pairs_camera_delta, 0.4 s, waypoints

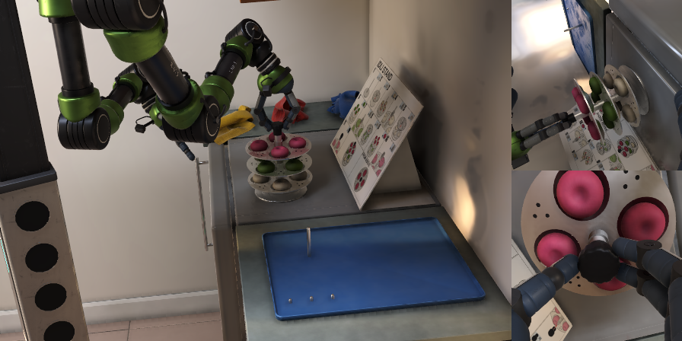R 56 -119 1804, 7 91 42, -98 -3 21, 26, tips 0 -22 145, 12 21 147, -12 21 146. L -193 -84 1902, 59 60 -54, 15 58 80, 126, tips 0 75 145, 12 -74 147, -12 -74 147. Base. Camera 1704, -7 -90 -42

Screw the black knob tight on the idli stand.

R: position x=-1 y=+0 z=+0 rotation rx=+0.6 ry=+9.8 rz=+4.6 grip=-15 thumb thumb_x=+0 thumb_y=+8 thumb_z=-2 index index_x=+0 index_y=-5 index_z=-2 middle middle_x=+0 middle_y=-6 middle_z=-2 | L: position x=+0 y=+0 z=+0 rotation rx=+0.0 ry=+0.0 rz=+0.0 | base forward=+0 left=+0 turn_left=+0.0
